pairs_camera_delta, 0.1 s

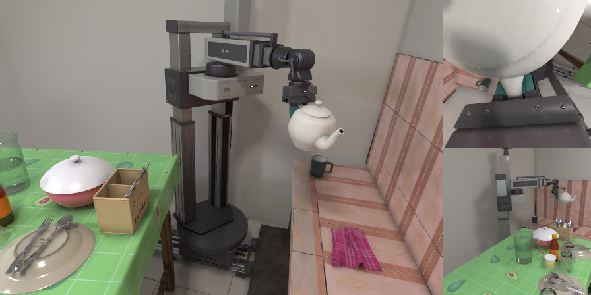R 257 -104 895, 2 96 29, -97 9 -24, 17. Base. Camera 729, 3 -91 -41

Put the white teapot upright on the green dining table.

position x=+0 y=+0 z=-1 rotation rx=-1.8 ry=+0.2 rz=-0.7 grip=-17 | base forward=-3 left=-3 turn_left=-5.9
